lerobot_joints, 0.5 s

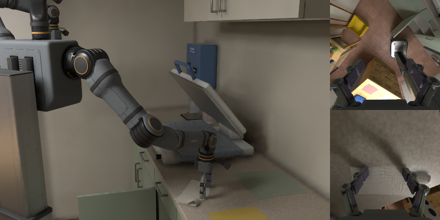R joints -1 43 70 45 -75 -114, 389 -514 8, -1 0 -100, -99 -17 1, 91. L joints 3 145 111 143 -76 13, 401 338 519, 0 0 -100, 0 -100 0, 106. Torso joints 936. Camera -775 -1001 685, 84 49 -25, 50 -86 -1
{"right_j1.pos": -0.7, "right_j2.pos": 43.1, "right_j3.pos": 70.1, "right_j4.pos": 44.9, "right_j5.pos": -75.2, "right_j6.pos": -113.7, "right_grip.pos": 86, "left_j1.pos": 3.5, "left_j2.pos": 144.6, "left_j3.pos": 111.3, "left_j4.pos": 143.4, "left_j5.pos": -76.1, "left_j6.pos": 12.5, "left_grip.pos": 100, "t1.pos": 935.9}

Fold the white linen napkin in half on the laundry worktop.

{"right_j1.pos": -6.5, "right_j2.pos": 43.0, "right_j3.pos": 77.8, "right_j4.pos": 44.3, "right_j5.pos": -74.6, "right_j6.pos": -132.7, "right_grip.pos": 84, "left_j1.pos": 3.4, "left_j2.pos": 144.8, "left_j3.pos": 111.3, "left_j4.pos": 143.6, "left_j5.pos": -76.1, "left_j6.pos": 12.4, "left_grip.pos": 100, "t1.pos": 935.6}
